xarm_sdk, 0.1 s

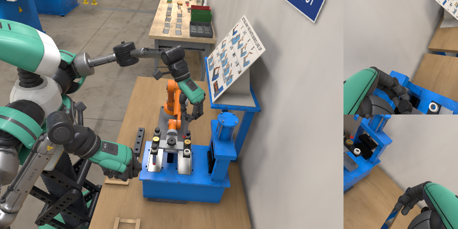R 399 -305 473, 1 0 -100, 98 20 1, 37, tips 15 21 124, 24 73 125, 7 73 126, -10 40 66, -21 39 60. L 585 -29 466, -2 0 -100, -82 58 1, 13, tips 15 -32 124, 25 -61 126, 6 -60 125, -10 -43 56, -22 -41 51. Base. Camera 529 -671 1005, -1 77 -64, 100 6 6
right.set_servo_cartesian([399.3, -304.5, 473.4, 179.5, 0.2, 101.6])
right.set_gripper_position(329)
right.move_thumb(15.0, 20.7, 124.2)
right.move_index(23.9, 72.7, 125.1)
right.move_middle(6.6, 73.0, 125.5)
right.move_ring(-10.2, 40.0, 66.2)
right.move_little(-21.5, 38.6, 59.8)
left.set_servo_cartesian([584.6, -28.7, 465.9, 179.2, -0.9, -125.3])
left.set_gripper_position(117)
left.move_thumb(15.0, -32.1, 124.0)
left.move_index(24.7, -60.7, 126.0)
left.move_middle(6.2, -59.9, 125.0)
left.move_ring(-9.8, -42.7, 56.0)
left.move_little(-21.9, -41.4, 51.0)
base.move(0.0, 0.0, 0.0)

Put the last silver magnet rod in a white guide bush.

right.set_servo_cartesian([399.4, -304.6, 473.5, 179.5, 0.1, 101.6])
right.move_thumb(15.0, 20.0, 124.2)
right.move_index(23.9, 73.1, 125.1)
right.move_middle(6.6, 73.7, 125.5)
right.move_ring(-10.2, 40.0, 65.9)
right.move_little(-21.0, 39.1, 59.5)
left.set_servo_cartesian([598.5, -51.8, 445.7, 179.7, -0.4, -124.0])
left.set_gripper_position(4)
left.move_thumb(17.0, -50.5, 117.6)
left.move_index(22.0, -48.1, 121.8)
left.move_middle(5.8, -52.9, 122.2)
left.move_ring(-9.9, -42.8, 55.7)
left.move_little(-21.4, -41.0, 51.4)
base.move(0.0, -0.1, 0.0)
